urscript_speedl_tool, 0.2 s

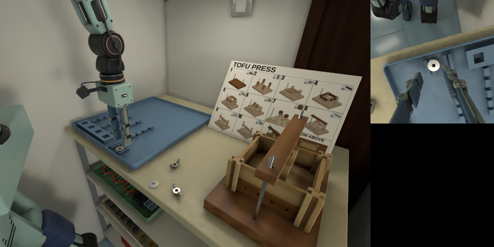R -203 320 516, 0 100 0, -78 0 63, 44. Base. Camera 382, 1 46 89, 100 -2 0

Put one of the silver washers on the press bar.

speedl(in_tool([0.025, 0.012, 0.035, 0.00, 0.00, 0.00]), a=5)
rq_move(174)
set_base([0.000, 0.000, 0.00])
